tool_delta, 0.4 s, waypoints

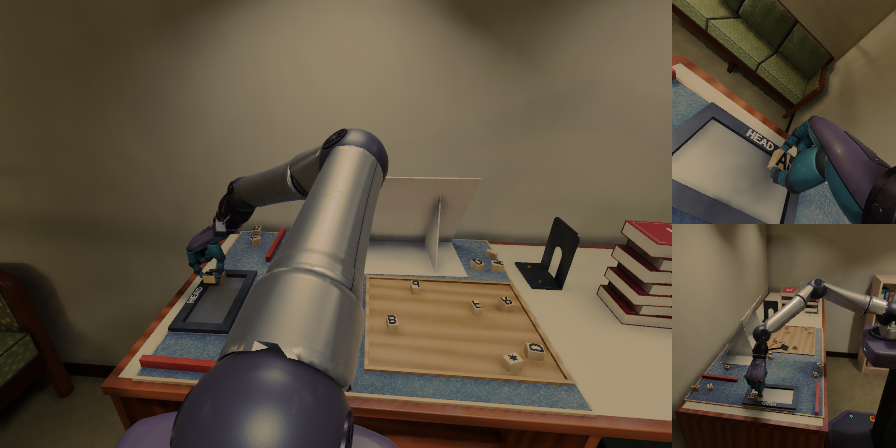R -315 479 698, 0 100 0, -100 0 7, 14, tips 15 26 124, 15 66 126, 7 45 62, -10 42 56, -22 41 51. Base. Camera 544, 0 44 90, 100 1 0

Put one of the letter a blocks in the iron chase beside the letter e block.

R501497505500500500486t501513497i503487497m500500500r500500500l501499501 B500500500
